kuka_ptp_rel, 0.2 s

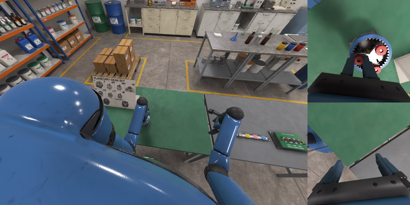R joints -4 21 94 3 -112 97, 561 -170 210, 6 6 -100, 100 -2 6, 94. L joints 19 -2 105 0 -104 -32, 406 327 108, 0 0 -100, 22 97 0, 26. Torso joints 811. Base. Camera 93 39 907, 50 31 -81, 53 -85 0

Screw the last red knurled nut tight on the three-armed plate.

R: PTP_REL {A1 0.01, A2 -0.03, A3 0.07, A4 0.01, A5 -0.02, A6 -0.01}
L: PTP_REL {A1 0.06, A2 -0.05, A3 0.24, A4 0.07, A5 -0.11, A6 -23.98}
L: GRIP(21.1)
